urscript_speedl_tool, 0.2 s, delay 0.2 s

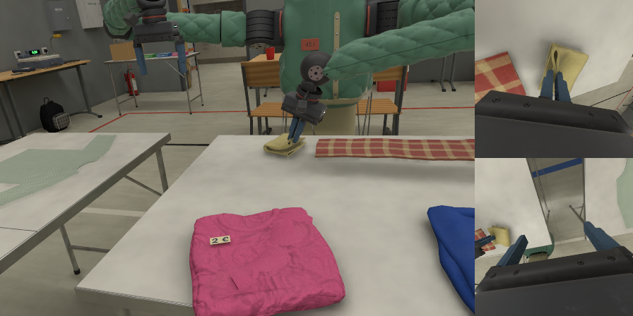R -216 114 956, 0 100 0, -96 0 27, 110. L 134 335 931, -29 94 20, -78 -35 52, 6. Camera 1100, -3 38 92, 100 9 0

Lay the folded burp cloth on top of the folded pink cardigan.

speedl(in_tool([0.003, -0.004, 0.001, 0.00, 0.00, 0.00]), a=5) # right
rq_move(0) # right
speedl(in_tool([0.001, -0.010, -0.004, 0.00, 0.00, 0.00]), a=5) # left
rq_move(174) # left
